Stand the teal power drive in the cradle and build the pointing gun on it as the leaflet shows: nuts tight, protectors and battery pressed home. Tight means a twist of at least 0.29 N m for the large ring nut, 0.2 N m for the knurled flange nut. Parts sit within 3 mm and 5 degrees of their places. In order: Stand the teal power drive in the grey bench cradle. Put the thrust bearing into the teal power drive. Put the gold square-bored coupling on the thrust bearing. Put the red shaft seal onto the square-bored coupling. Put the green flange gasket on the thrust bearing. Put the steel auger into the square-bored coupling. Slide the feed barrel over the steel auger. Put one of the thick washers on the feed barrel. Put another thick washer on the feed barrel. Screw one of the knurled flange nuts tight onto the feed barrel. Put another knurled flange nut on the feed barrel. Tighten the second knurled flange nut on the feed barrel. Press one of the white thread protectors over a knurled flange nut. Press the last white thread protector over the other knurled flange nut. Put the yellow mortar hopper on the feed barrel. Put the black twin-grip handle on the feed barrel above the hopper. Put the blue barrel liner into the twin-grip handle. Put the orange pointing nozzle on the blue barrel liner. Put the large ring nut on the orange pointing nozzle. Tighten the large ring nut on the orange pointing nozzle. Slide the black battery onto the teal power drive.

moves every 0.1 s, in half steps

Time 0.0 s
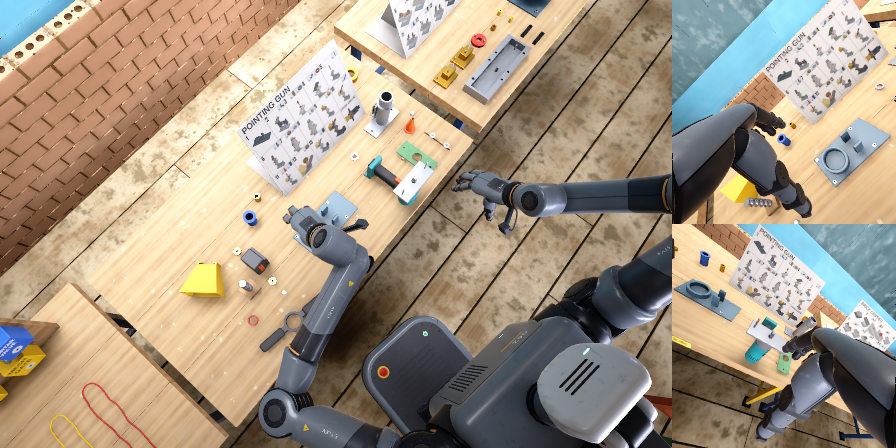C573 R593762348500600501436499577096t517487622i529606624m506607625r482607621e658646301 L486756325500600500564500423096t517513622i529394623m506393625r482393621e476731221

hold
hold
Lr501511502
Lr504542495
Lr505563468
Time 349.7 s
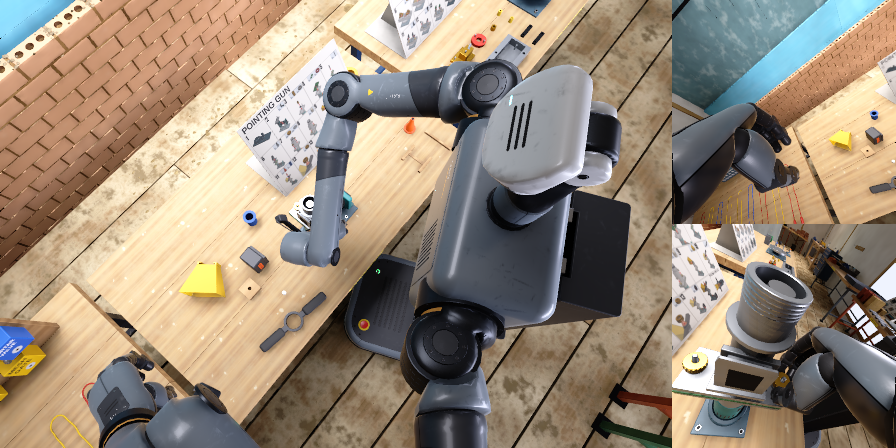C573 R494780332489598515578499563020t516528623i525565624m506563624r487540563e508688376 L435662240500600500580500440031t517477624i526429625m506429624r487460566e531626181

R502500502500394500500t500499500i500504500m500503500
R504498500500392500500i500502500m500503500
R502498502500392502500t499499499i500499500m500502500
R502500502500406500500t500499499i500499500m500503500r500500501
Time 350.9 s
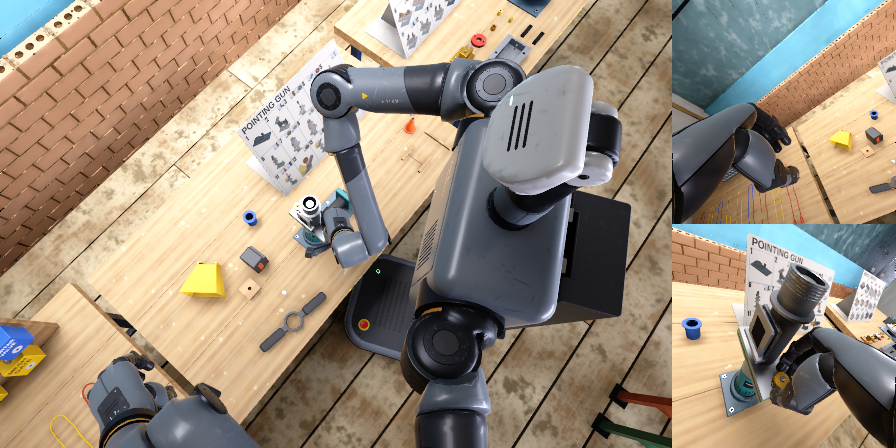C573 R494780332482598501495498600023t517527623i525567625m506566625r487540567e502677373 L435662240500600500580500440031t517477624i526429625m506429624r487460566e531626181

R498500500500520500500t500505499i500497499m500497499r500500499
R498500498500558500500t501510498i500494499m500494498r500500497
R500500498500590500500t501513497i499494499m500494498
R500500500500604500500i500495499r500500497
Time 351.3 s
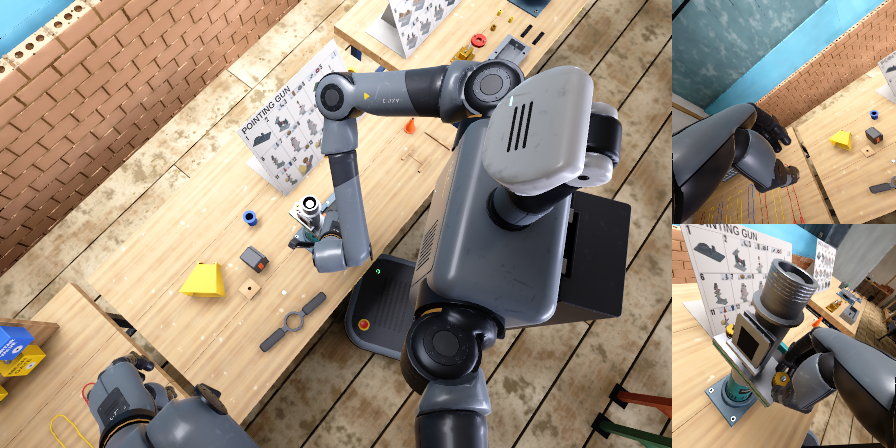C573 R493780332484598509543499590016t517531623i525563624m506562624r487540564e504682374 L435662240500600500580500440031t517477624i526429625m506429624r487460566e531626181

R498500502500606500500t501511497i500494498m500495498r500500497
R500500502500606500500m500495499r500500497
R500500502500592500500t501507498i500497499m500497499r500500499
R500500502500548500500t501502500i500499500m500499500r500500501
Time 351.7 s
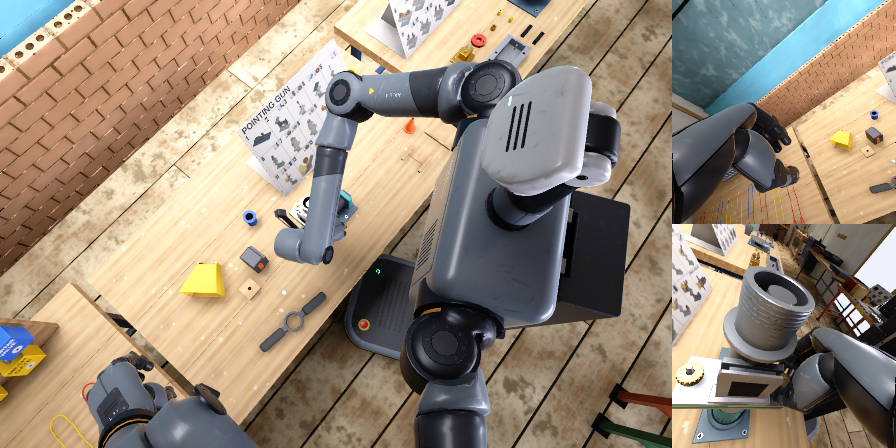C573 R494780332494598517592499540016t515530623i525562624m506562624r487540561e509689378 L435662240500600500580500440031t517477624i526429625m506429624r487460566e531626181

R502500502500496500500t501500500i500502501m500501500r500500502
R502500502500444500500t501499500i500503500m500502500e484482486
R502500502500408500500t501499500i500503500m500503500
R502500500500394500500t500499500i500503500m500503500
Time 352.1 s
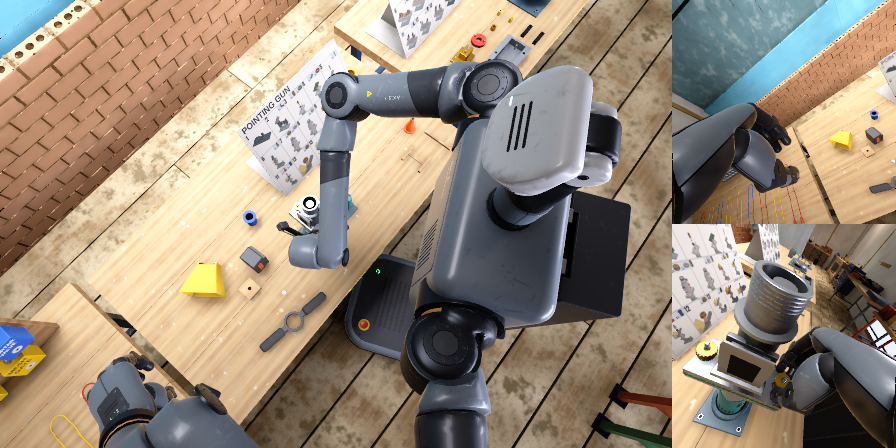C573 R493780332487598513564499576021t517527623i525565624m506564624r487540563e507686375 L435662240500600500580500440031t517477624i526429625m506429624r487460566e531626181

R502500500500390500500t500502500i500501501m500501501r500500504
R502500502500390502500t500507499i500498500m500498500r500500503
R502498502500406500500t501512498i500494499m500495499r500501499
R504498502500450500500t501513497i500494498m500494498r500500497
